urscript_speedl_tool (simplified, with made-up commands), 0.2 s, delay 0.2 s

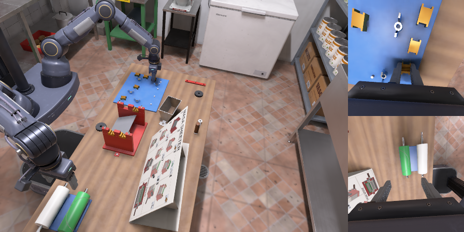R -298 699 334, 0 100 0, -97 0 25, 75. L -55 917 1164, 0 100 0, 9 0 100, 21. Base. Camera 933, 6 73 68, 100 -8 0

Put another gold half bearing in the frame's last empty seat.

right: speedl(in_tool([0.000, 0.000, 0.000, 0.00, 0.00, 0.00]), a=5)
right: rq_move(81)
left: speedl(in_tool([0.002, 0.002, -0.080, 0.00, -0.02, 0.19]), a=5)
left: rq_move(255)
set_base([0.000, 0.000, 0.00])
